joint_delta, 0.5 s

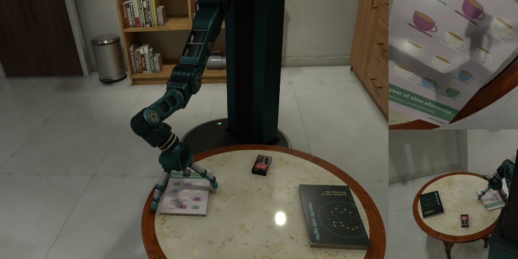R joints -28 49 45 39 -104 80, 511 306 475, 0 0 -100, 70 -71 0, 148, tips 0 -108 136, 94 54 137, -95 55 137. Torso joints 283. Camera 938 1012 1171, -50 -70 -52, -79 61 -7

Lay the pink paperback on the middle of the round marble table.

R499504463495527478500t500500500i501500499m500500500
